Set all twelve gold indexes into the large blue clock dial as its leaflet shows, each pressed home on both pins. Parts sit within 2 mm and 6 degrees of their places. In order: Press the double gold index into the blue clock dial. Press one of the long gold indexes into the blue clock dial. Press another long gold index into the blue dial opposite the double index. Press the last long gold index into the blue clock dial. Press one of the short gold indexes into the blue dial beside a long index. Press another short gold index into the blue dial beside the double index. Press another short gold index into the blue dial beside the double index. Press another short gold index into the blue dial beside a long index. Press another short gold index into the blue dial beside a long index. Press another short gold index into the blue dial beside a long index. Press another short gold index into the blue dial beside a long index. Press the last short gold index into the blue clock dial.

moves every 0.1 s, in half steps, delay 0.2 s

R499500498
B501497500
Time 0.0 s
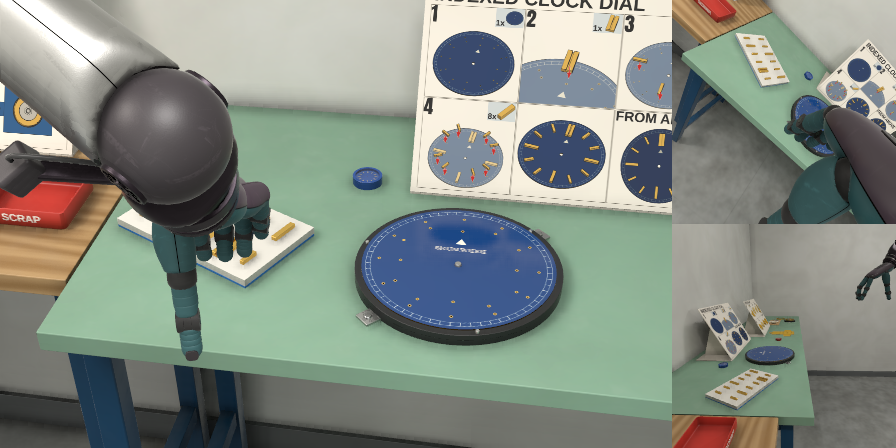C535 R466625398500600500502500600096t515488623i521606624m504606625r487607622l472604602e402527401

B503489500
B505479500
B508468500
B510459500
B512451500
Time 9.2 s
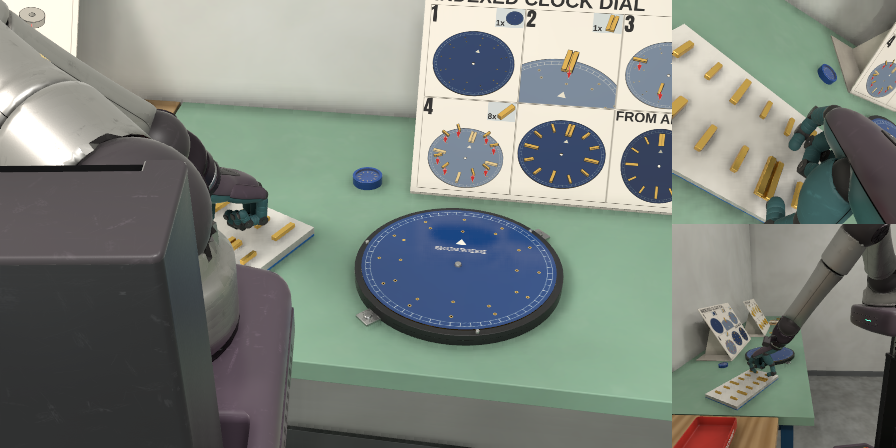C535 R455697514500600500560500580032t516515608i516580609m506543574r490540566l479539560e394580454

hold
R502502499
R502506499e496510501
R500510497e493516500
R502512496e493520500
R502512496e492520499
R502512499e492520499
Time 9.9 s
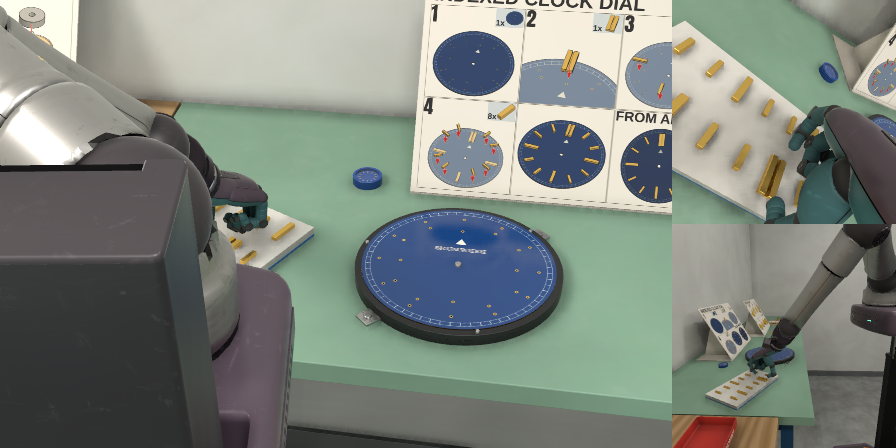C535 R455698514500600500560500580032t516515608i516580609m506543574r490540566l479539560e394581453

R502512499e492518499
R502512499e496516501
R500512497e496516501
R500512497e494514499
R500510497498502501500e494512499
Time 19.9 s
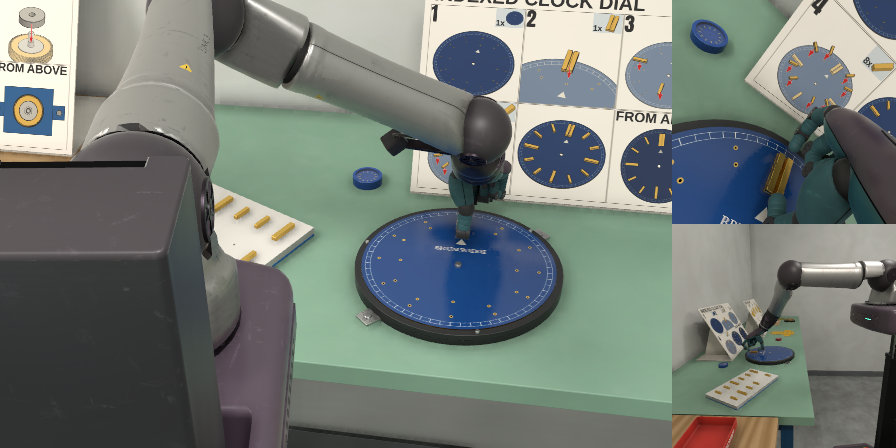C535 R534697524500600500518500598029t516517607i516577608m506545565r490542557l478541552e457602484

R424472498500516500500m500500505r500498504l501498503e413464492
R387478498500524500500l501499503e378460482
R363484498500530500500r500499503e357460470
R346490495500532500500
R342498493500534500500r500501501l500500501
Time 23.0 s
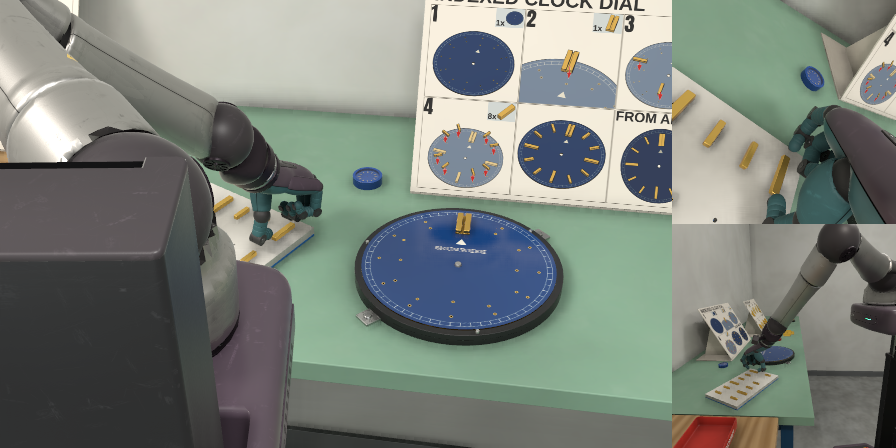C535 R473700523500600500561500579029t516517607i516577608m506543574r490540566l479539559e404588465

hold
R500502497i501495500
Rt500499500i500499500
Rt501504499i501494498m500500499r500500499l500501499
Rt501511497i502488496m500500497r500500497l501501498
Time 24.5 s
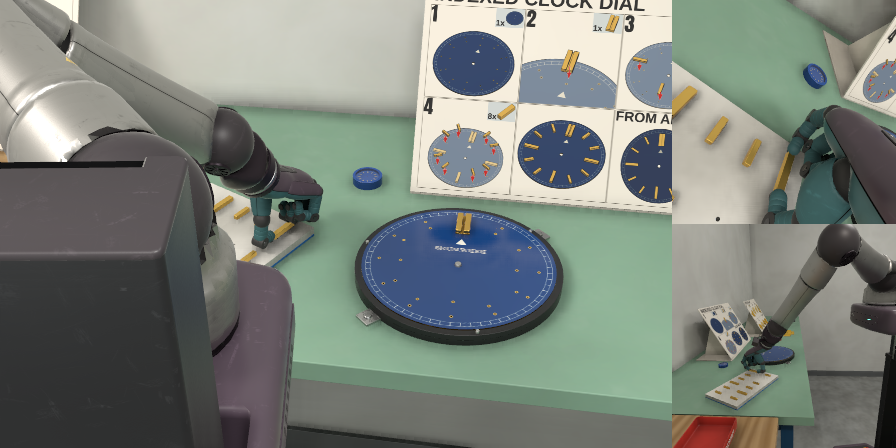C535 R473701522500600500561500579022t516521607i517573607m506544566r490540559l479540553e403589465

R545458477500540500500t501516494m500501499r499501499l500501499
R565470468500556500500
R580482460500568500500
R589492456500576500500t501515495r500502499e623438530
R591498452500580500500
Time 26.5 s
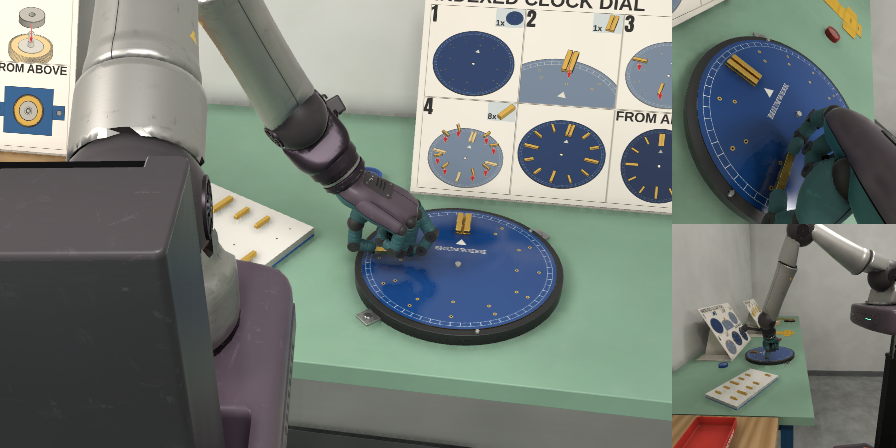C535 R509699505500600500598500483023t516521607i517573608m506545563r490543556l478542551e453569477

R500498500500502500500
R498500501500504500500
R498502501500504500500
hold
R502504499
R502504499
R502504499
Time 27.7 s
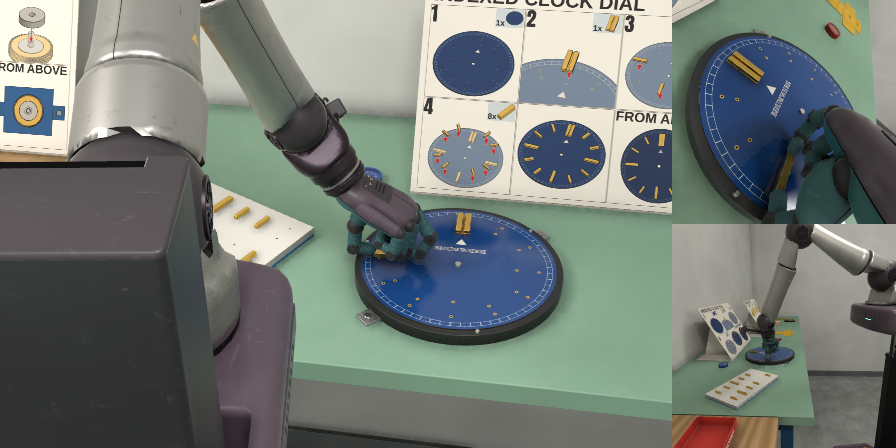C535 R508700506500600500598500481023t516521607i517573608m506545563r490543556l478542551e453571477

hold
R502498499
hold
hold
hold
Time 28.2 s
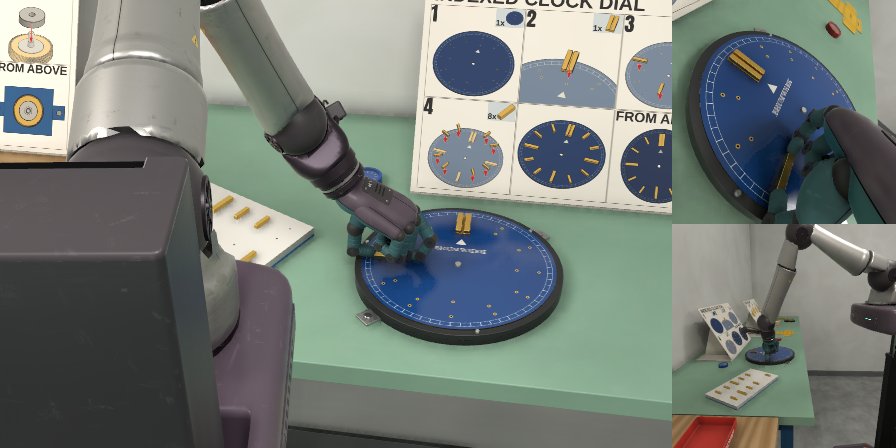C535 R508701506500600500598500481023t516521607i517573607m506545563r490543556l478542551e453571478

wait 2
Rt501513496i502487496
R500496497t501506498i501494498
R500492497t500499500i500501500
R500486497t499497500i500503500
R500480497t498495501i499505500
R499476498t500498500i500503500m500499503r500499502l500499501
R494468502500498500500t501498500i500502500m500500506r500500504l501497503
R483464507500492500500m500499507r500499503l501498505
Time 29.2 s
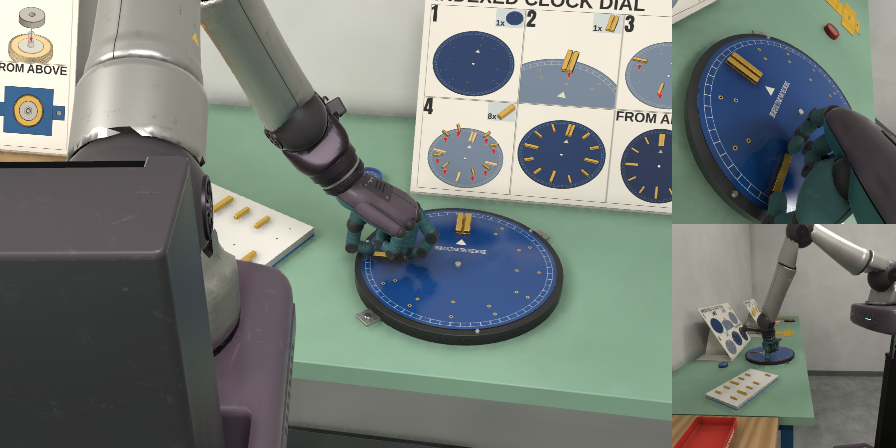C535 R508699506500600500598500481027t516518607i516576608m506545563r490543556l478542551e453569477

R456466522500478500500m500500506r500498506l500499503
R425474537500460500500m500500505r500498505l500500502e444478484
R393482560500442500500r500499505l500501503e424486483
R371490574500430500500m500500502r500500502e415496485
R357496581500422500500r500500502l500500503e414502483
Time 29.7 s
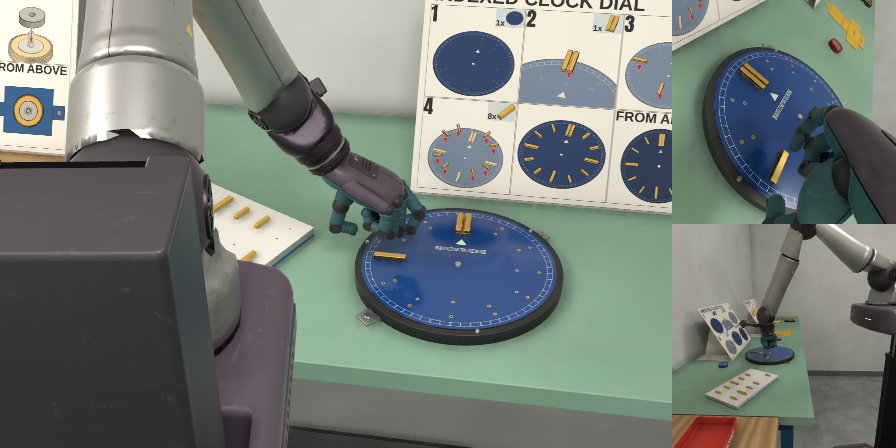C535 R502693509500600500600500492030t517516607i516578608m506544572r490540563l478539555e449563474

R354502581500420500500e417508484
R354504581501418502500
R361506581501420502500
R376512575501428502500
R397518562501440502500
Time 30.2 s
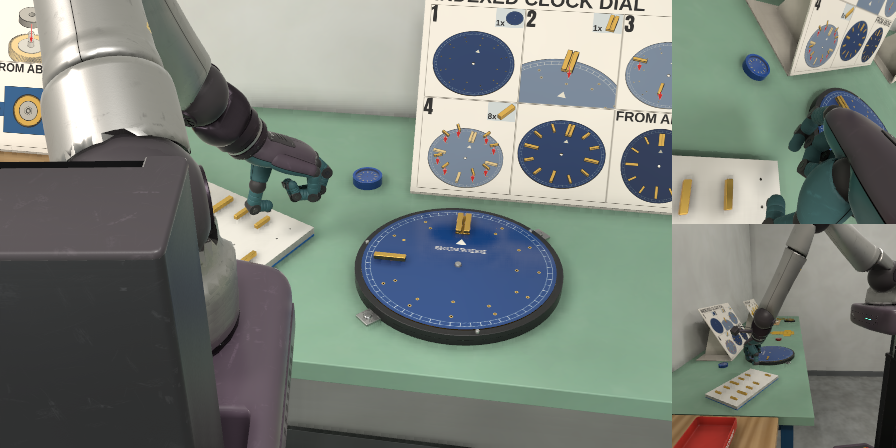C535 R469692528500600499585500552030t517516607i516578608m506544574r490540566l478539559e429564470

R427524543501458502500e462538503
R458528523501476502500e465538503
R483524510e475532503
R495516504e485522503
R500508500e492512503
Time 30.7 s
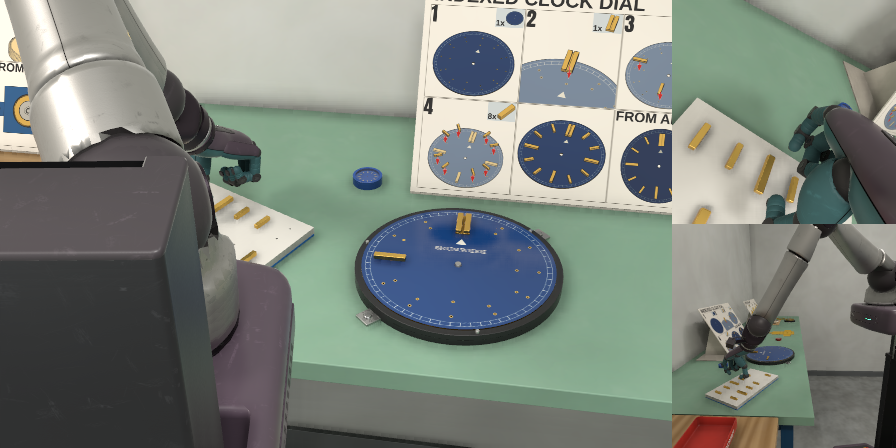C535 R451696539500600499562501578030t517516607i516578608m506544574r490540566l478539559e423570470

R502502499502500499500e497506502
R502500499
hold
hold
hold
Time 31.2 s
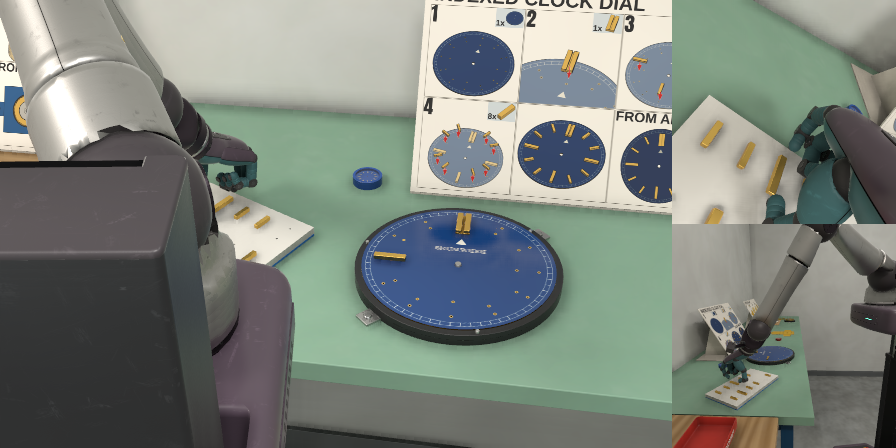C535 R450699540500600500561500579030t517516607i516578608m506544574r490540566l478539559e421572470

R503504498
R502510499
R500516497
R500516497
R502514496
R503510498t500505499i500495500
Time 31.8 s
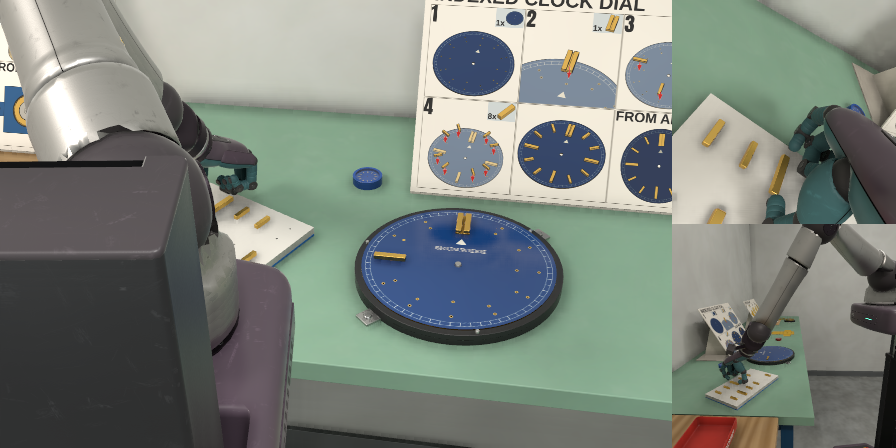C535 R450701540501600500561500579030t517516607i516578608m506544574r490540566l478539559e420575471

hold
Ri500495500
R500502497t500501500i501495500
Rt500504499i501495498m500500499r500500499
Rt501510498i502490497m500500497r500500497l501500497
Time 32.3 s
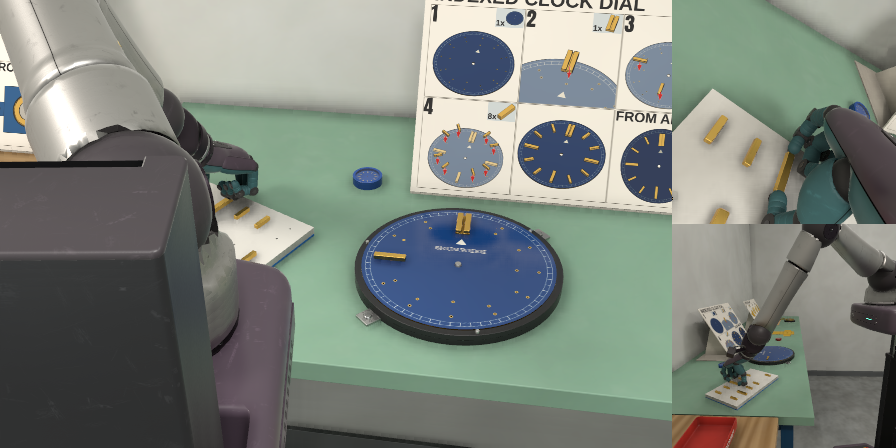C535 R450702540501600500561499579024t517520606i516574607m506544574r490540566l478539559e419576471

Rt501516496i502486495
Rt501515496i502486495m500500497r500500497
Rt501516496i502485495m500500497r500500497l501501498
R500498497m500500497r500500497l501501498
R500494497m500500497r500500497l500500498
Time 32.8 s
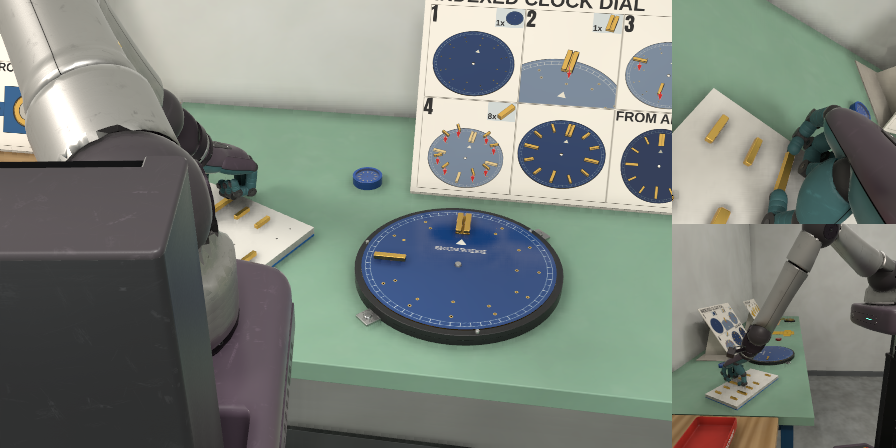C535 R450702540501600500561500579023t516521606i517573607m506544571r490540563l479539557e419576471

R500490497m500500497r500500497l500500498
R502480496
R505464494m500500497r500501497l500501498
R510450490500498500500
R526448481500496500500
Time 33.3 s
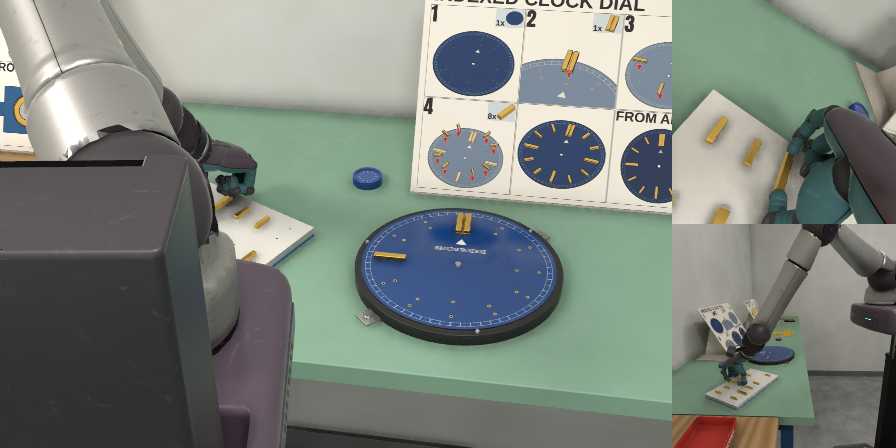C535 R450701540500600500561500579022t516521607i516573608m506544566r490540559l479540553e420575471

R543458467500492500500t502515494m500501498r499501499l500501499
R560474454498490501500e417524464
R571486444498488501500e385570460
R584492435498488501500r500502499e392598467
R604492425503482500500e421612483
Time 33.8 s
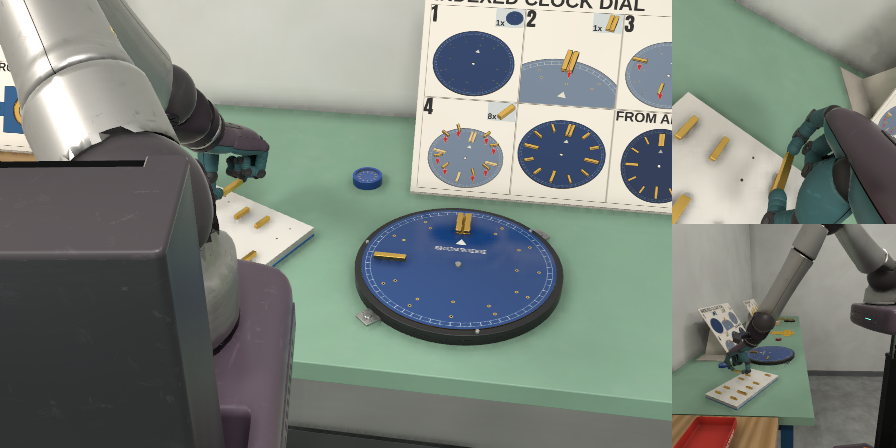C535 R456692535500600500558500582023t517521607i517573608m506545563r490541556l478542551e416569466

R623494411503478500500
R633494401503476500500
R634496396503476500500
R635496393502476499500
R635498393500476500500
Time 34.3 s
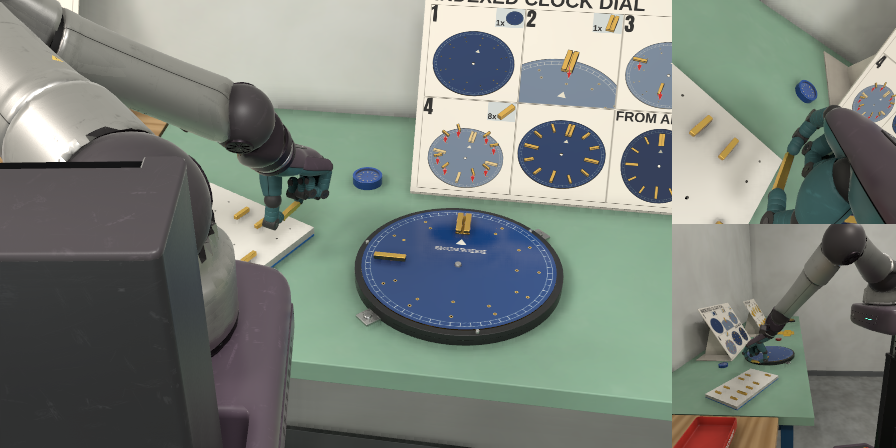C535 R482691516500600499545501589023t517521607i517573608m506545562r490543556l478542551e403595466

R635500393500476500500
R631502395501476502500
R625502403501478502500
R610504410501480502500e643554540
R588506427500484500500e618548523
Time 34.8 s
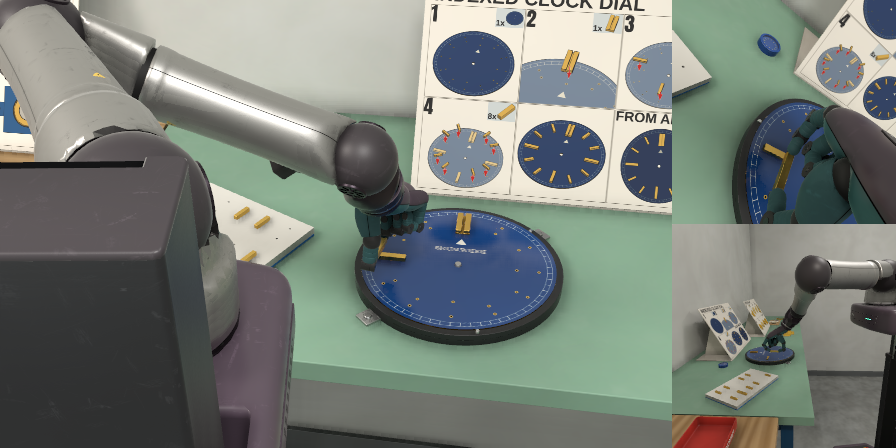C535 R510691493501600500528500596023t517521607i517573608m506545562r490543556l478542551e428610480

R563510444500488500500e590540512
R538516467e557530503
R519524482
R507528493
R502526496500500500500
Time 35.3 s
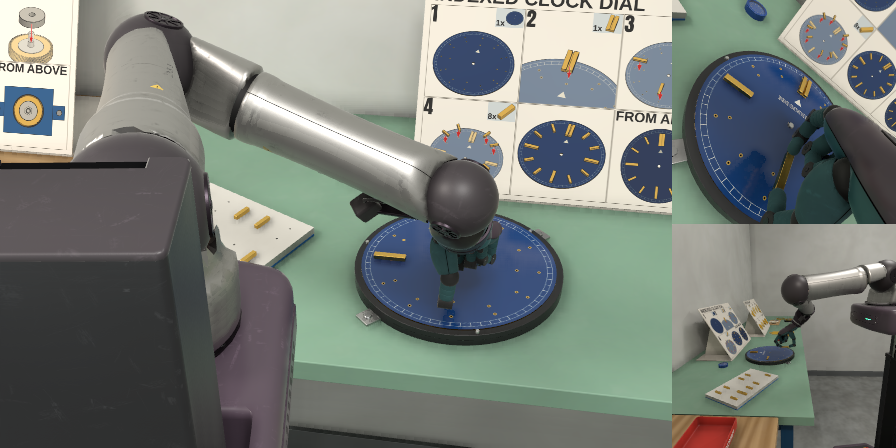C535 R526693481501600500519500598023t517521607i517573608m506545562r490543556l478542551e446617483

R502520499
R502514499
hold
hold
hold
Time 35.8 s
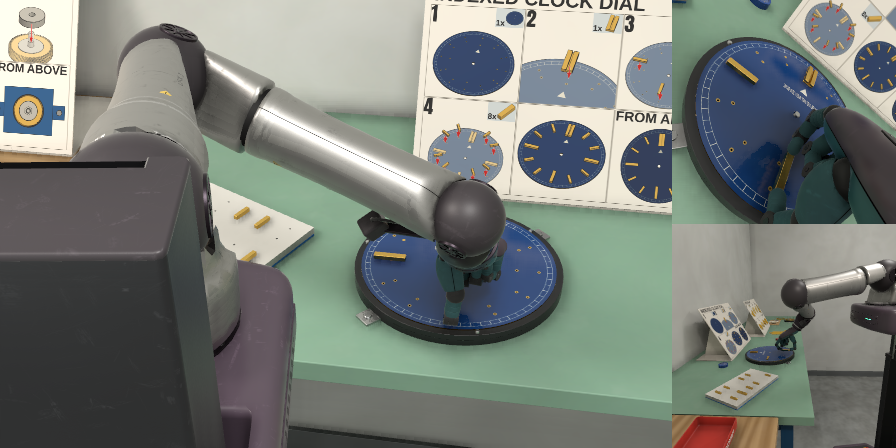C535 R527698480501600500519500598023t517521607i517573608m506545562r490543556l478542551e448620483

hold
hold
R499500498
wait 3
R499500498
hold
R499502498500498500500
R498504497
R499506496
R500506497
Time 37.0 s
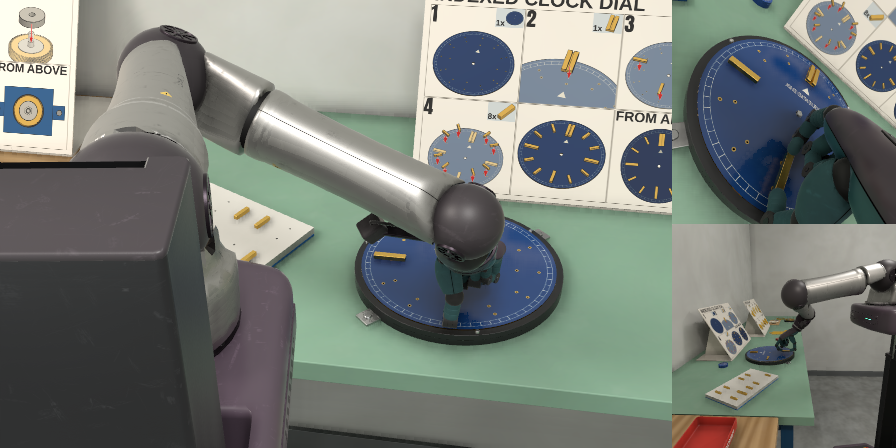C535 R526699480501600500518500598023t517521607i517573608m506545562r490543556l478542551e448620483

R500504497
R499504498
R500506497t500515495
R499508498
R500508497
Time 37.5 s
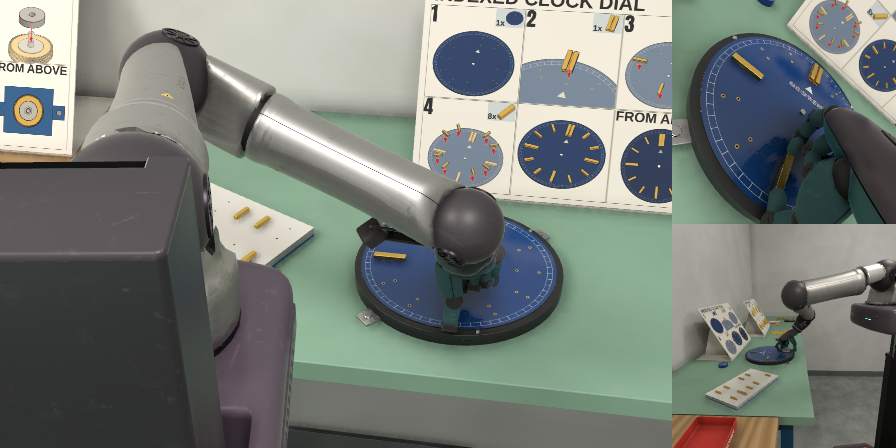C535 R526700480501600500518500598023t517521607i517573608m506545562r490543556l478542551e448621483

hold
R500498497
hold
hold
hold
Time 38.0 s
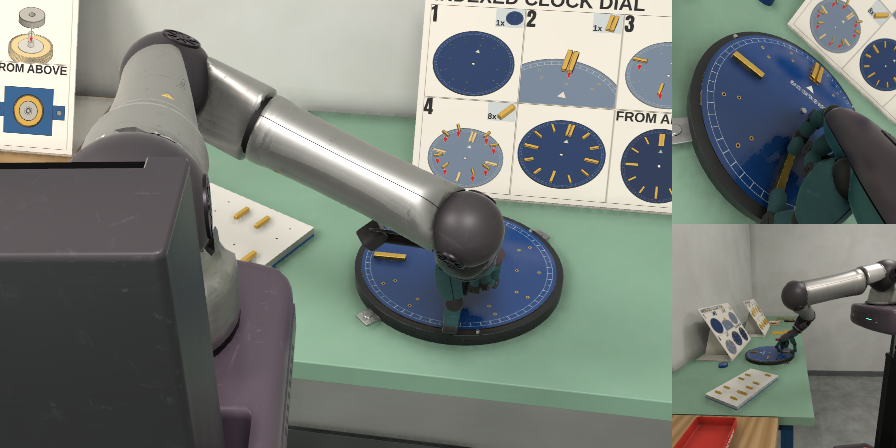C535 R526701480501600500518500598023t517521607i517573608m506545562r490543556l478542551e448621483

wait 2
R499498498t500509497i502491497
R499494498t500501500i500499500
R499490498t500498500i500502500
R499486498t498496500i499504500
R499482498t498494501i499506500m500499502r500499502l500499501
R497476500t500497500i500503500m500499506r500498504l501498503
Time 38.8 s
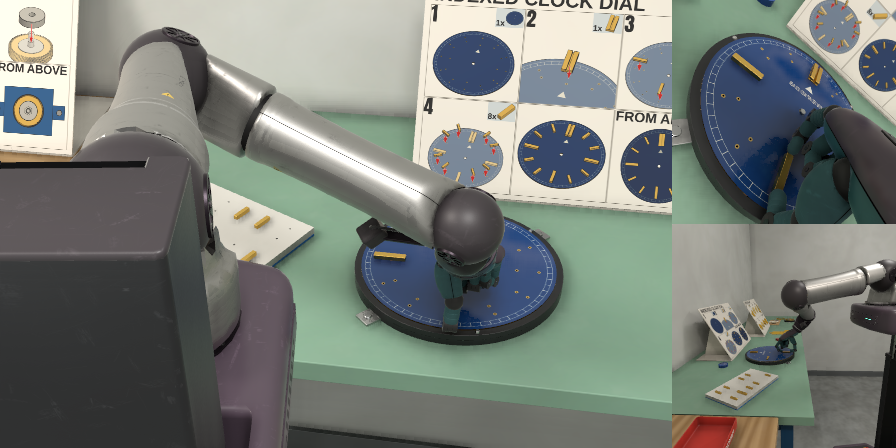C535 R526700480501600500518500598026t517519607i516575608m506545562r490543556l478542551e448620483

R496470501m500500507r500497505l501498505
R491466504501502502500i500499500m500500506r500499506l500500504
R478468511501504502500m500500506l500500502
R464472521500506500500r500500504l500500502
R437482536500508500500t499500500r500500502e412472487
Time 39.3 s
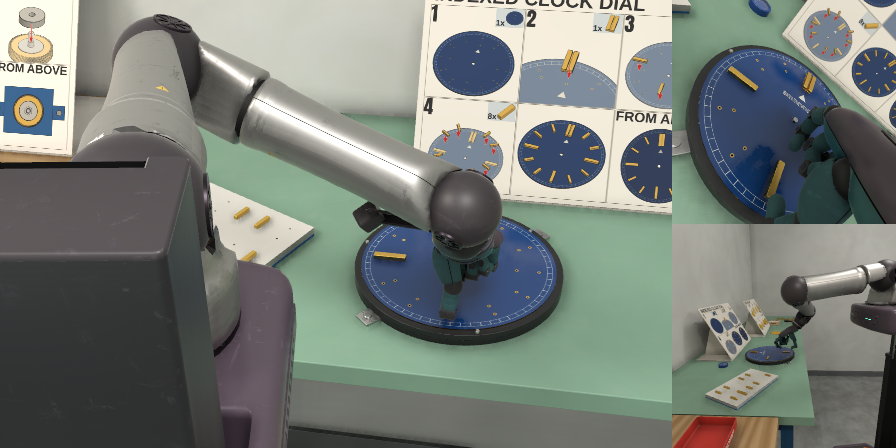C535 R525694481500600500518500598030t517516607i516578608m506544570r490540562l478540556e447617483

R411492547500512500500m500500501r500500502l500500502
R382496563500516500500
R361496571500520500500
R350494576500522500500l501500501e335432419
R344496578500522500500e352428407
